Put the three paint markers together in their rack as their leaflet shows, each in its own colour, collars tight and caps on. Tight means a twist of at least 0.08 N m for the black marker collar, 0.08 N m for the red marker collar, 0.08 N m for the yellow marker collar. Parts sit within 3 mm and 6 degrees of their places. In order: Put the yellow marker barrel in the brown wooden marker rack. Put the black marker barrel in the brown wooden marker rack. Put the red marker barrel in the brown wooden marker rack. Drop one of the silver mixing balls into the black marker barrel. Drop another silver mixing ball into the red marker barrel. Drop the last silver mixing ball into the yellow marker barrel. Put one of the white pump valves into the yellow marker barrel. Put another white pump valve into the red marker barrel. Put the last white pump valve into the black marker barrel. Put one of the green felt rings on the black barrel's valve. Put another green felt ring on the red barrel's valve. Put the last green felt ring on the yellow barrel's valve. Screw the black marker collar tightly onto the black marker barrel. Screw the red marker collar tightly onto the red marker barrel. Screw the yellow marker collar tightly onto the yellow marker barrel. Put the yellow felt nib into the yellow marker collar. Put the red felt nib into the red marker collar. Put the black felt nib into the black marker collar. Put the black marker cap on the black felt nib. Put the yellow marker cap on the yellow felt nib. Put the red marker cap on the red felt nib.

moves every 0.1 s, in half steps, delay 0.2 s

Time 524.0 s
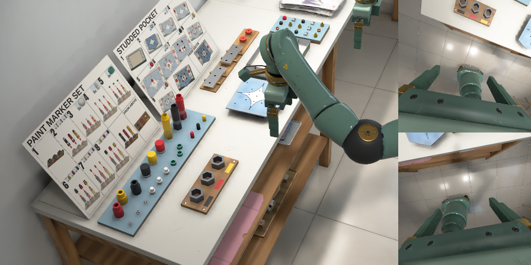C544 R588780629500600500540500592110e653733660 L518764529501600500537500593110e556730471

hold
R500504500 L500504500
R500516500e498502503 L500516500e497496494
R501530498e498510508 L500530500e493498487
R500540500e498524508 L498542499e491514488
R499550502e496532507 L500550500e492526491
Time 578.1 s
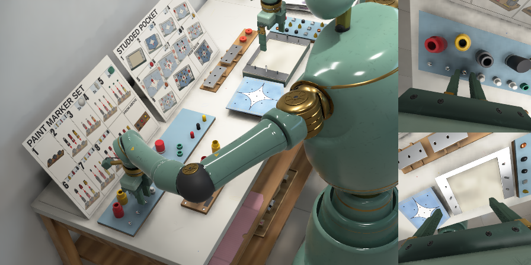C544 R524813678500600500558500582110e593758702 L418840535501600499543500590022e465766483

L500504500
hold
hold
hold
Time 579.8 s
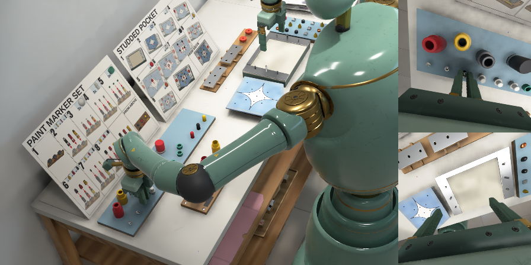C544 R524813678500600500558500582110e592758702 L418837535501600499543500590010e465765482

L511420501
L521420503
L542432503
L564448501
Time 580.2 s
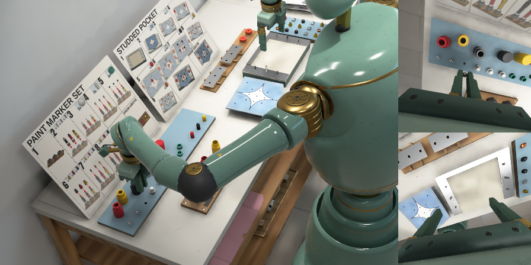C544 R524813678500600500558500582110e592758702 L420821535500600500543500590010e467761479

L579470503
L587488505
L589498505
L588502504
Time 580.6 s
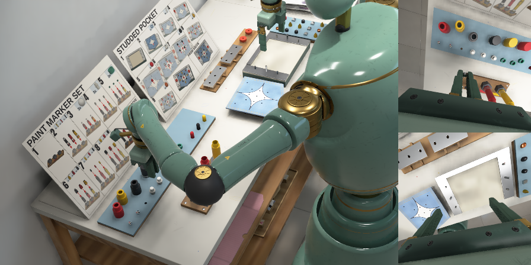C544 R524813678500600500558500582110e592758702 L434812535499600499544501590010e473759472

L580504504
L567506503
L545516502
L522524501
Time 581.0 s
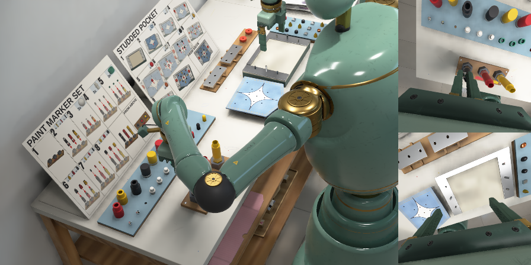C544 R524813678500600500558500582110e592758702 L451812536500600499544501590010e477759468

L509522500
L503516499
hold
hold
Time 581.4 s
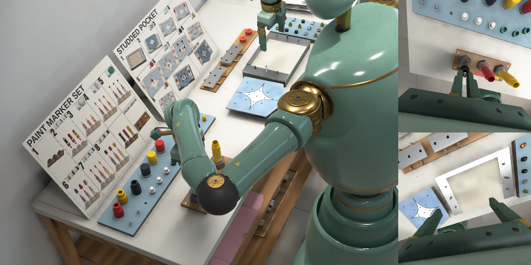C544 R524813678500600500558500582110e592758702 L456817536501600499543500590010e478759467

hold
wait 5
L502502501
L500506500
hold
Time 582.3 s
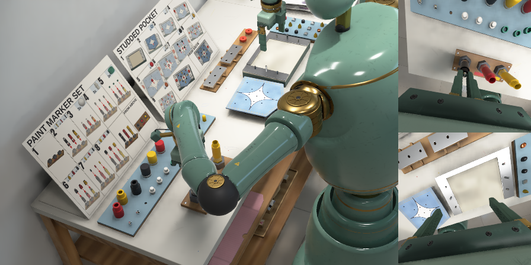C544 R524813678500600500558500582110e593758702 L456817536501600499543500590010e478759467

L501502498
hold
hold
hold
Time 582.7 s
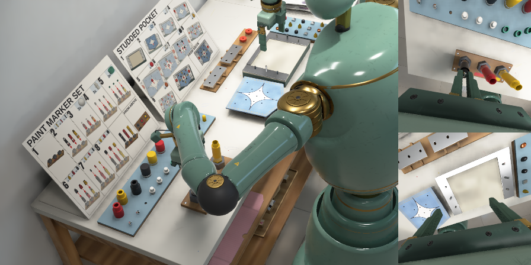C544 R524813678500600500558500582110e593758702 L456818536501600499544500590010e478759467

L500502500500500500514
L500502500500500500512
hold
hold
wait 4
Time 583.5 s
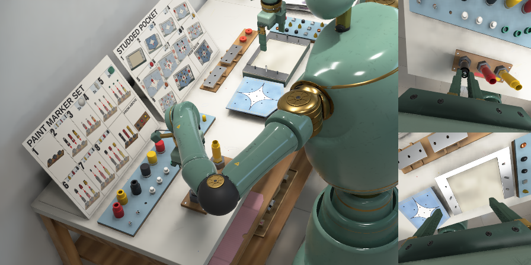C544 R524813678500600500558500582110e592758702 L456818536501600499543500590022e478759467

hold
hold
L500490500
L498482499
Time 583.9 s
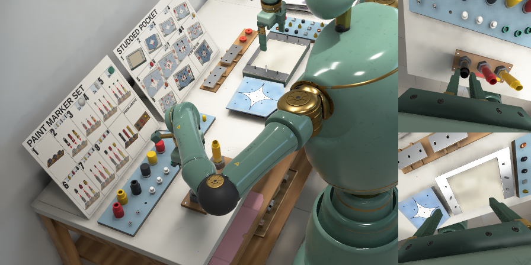C544 R524813678500600500558500582110e592758702 L456818536501600499543500590022e478759467

L486480497
L468482491
L446488486
L430496481
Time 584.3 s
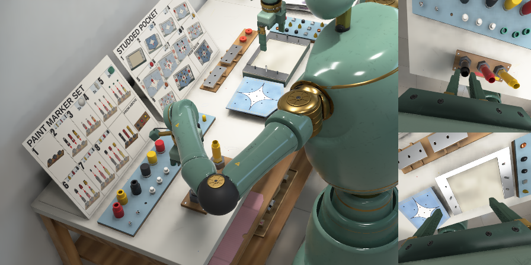C544 R524813678500600500558500582110e593758702 L453815536501600499544500590022e478759468

L418500479
L412500478
L406502475
L406508475e474498526
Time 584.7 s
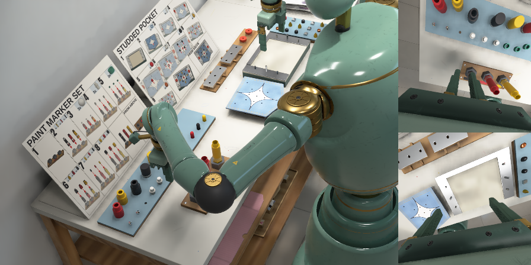C544 R524813678500600500558500582110e593758702 L437814532501600500544500590022e474759471

L414528477
L430550481
L455570486
L477574492
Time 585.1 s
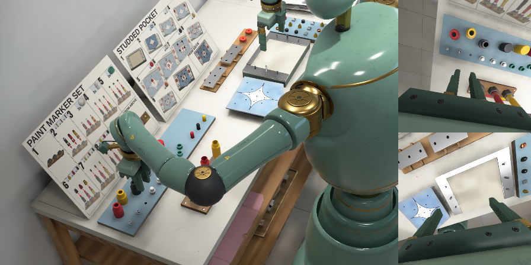C544 R524813678500600500558500582110e593758702 L418819527502600500543500590022e469760477

L492566498
L498552499
L500534500
L501522498
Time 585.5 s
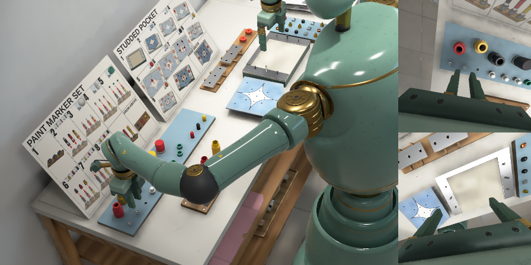C544 R524813678500600500558500582110e593758702 L413833526501600499543500590022e467764480

hold
hold
hold
hold
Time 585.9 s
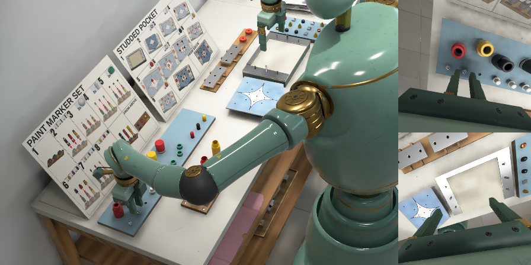C544 R524813678500600500558500582110e593758702 L413838525501600499544500590022e467765480

L500500500
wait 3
L503502499
L503508499
L501514498
L501518498
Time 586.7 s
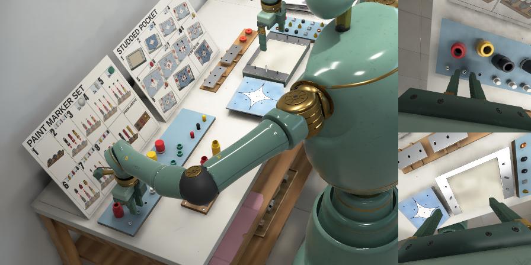C544 R524813678500600500558500582110e593758702 L413839525501600499544500590022e467765480

L501518498
L500512500
L500504500
hold
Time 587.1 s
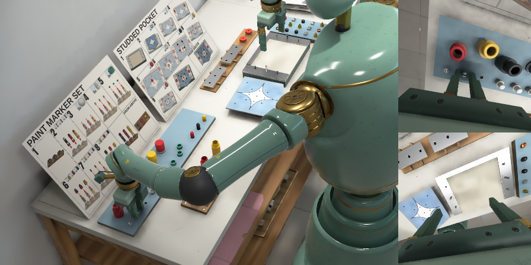C544 R524813678500600500558500582110e593758702 L413842525501600499543500590022e466766481

hold
L501498498500500500478
hold
hold
L500500500
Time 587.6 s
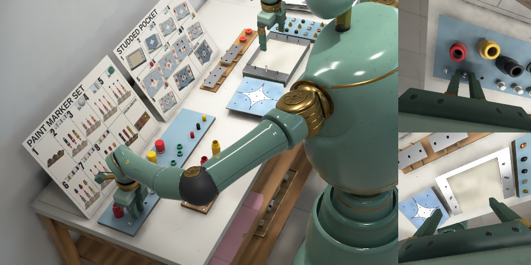C544 R524813678500600500558500582110e593758702 L413842525501600499544500590010e466766481

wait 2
L502492501
L503482499
L501468498
L500456500
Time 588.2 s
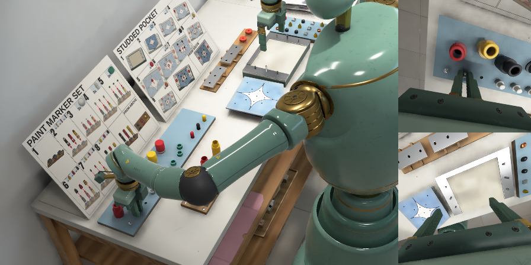C544 R524813678500600500558500582110e593758702 L413841525501600499544500590010e467765480

L500440500
L502428501
L510420503
L518420508
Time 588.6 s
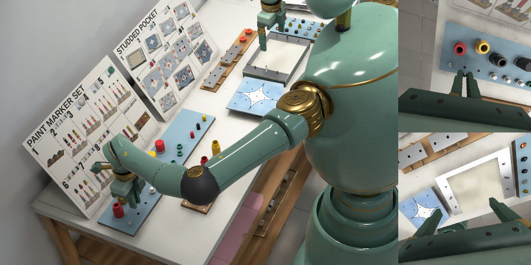C544 R524813678500600500558500582110e593758702 L413828525500600500544500590010e468762478

L537432521
L554450531
L570470535
L577488539
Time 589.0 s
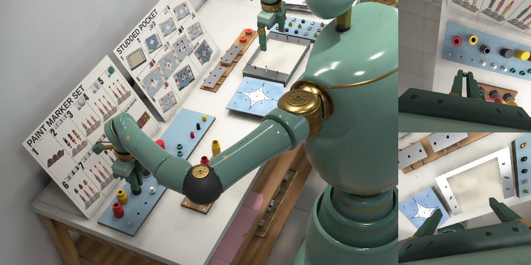C544 R524813678500600500558500582110e593758702 L421813529500600499543501590010e470759475

L579498540
L580500541
L584500543
L583500545
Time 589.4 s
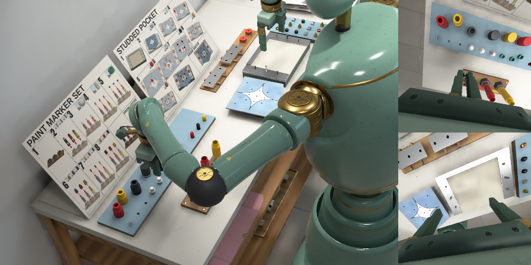C544 R524813678500600500558500582110e592758702 L437812538500600499543501590010e472759474

L581502544e489492512
L578502542
L571504538
L558508531
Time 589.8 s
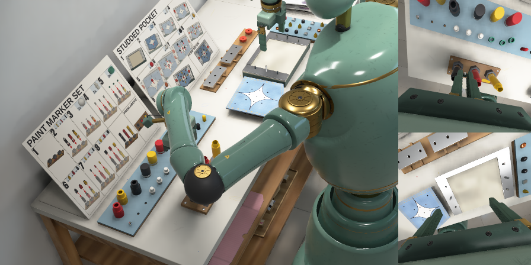C544 R524813678500600500558500582110e593758702 L455812547500600499543501590010e469758476

L538518519
L520526509
L508522502
L503516499
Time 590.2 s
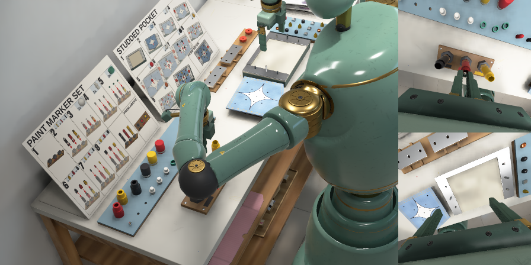C544 R524813678500600500558500582110e592758702 L463816552501600499543501590010e467759479

hold
hold
hold
hold
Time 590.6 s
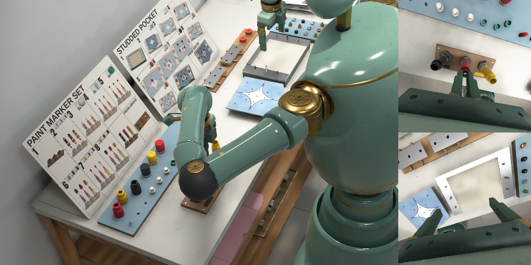C544 R524813678500600500558500582110e593758702 L464818552501600499543500590010e467760479

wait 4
L501500503
L501502503
hold
L500502500
hold
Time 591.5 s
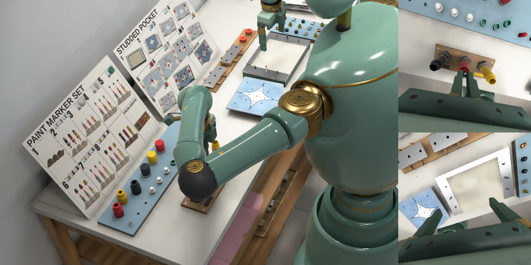C544 R524813678500600500558500582110e593758702 L464818552501600499544500590010e467760480

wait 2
L501500498500500500514
L501500498500500500512
hold
L502500501
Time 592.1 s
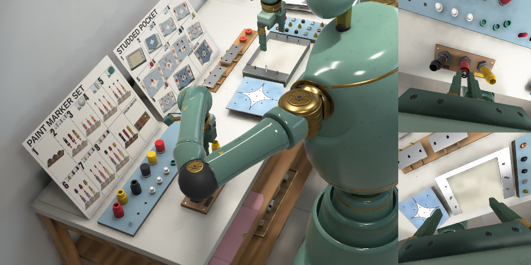C544 R524813678500600500558500582110e593758702 L464818552501600499544500590023e467760480

hold
hold
hold
L500490500
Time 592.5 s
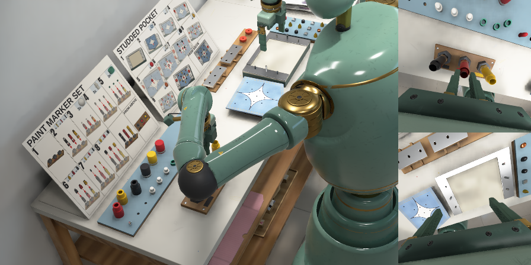C544 R524813678500600500558500582110e593758702 L464818552501600499544500590022e467760480

L497484498
L485482489
L472482480
L456488468
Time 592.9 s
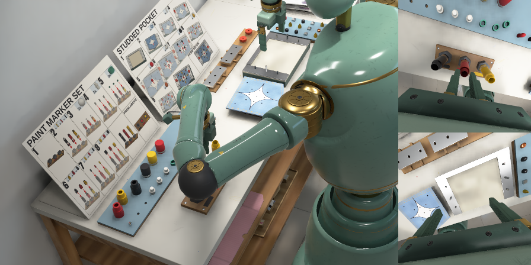C544 R524813678500600500558500582110e593758702 L462816551501600499544500590022e467759479

L440496459
L428500452
L422500447
L420498446
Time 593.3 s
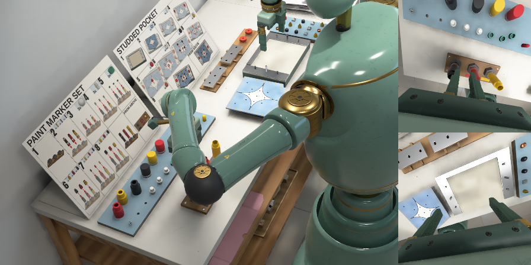C544 R524813678500600500558500582110e593758702 L450814543501600500544500590022e471759474

L420498446
L419500445
L416500446
L418502447
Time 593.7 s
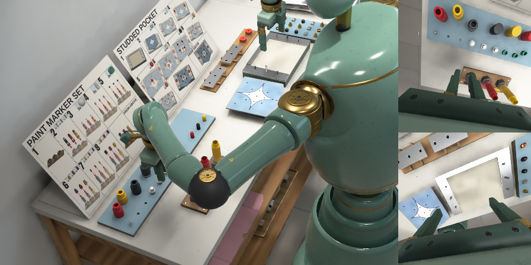C544 R524813678500600500558500582110e593758702 L432814531502600500544500590022e473759472

L419506448
L428526452
L440550459
L460566473
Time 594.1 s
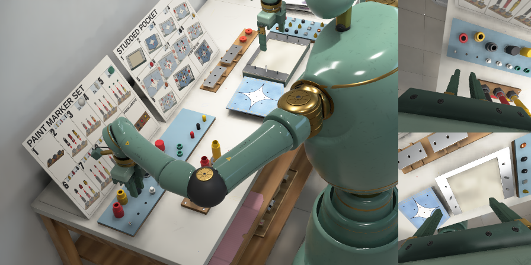C544 R524813678500600500558500582110e593758702 L414817520502600500544500590022e471760475

L479572488
L493566496e493508508
L499554502
L499536502
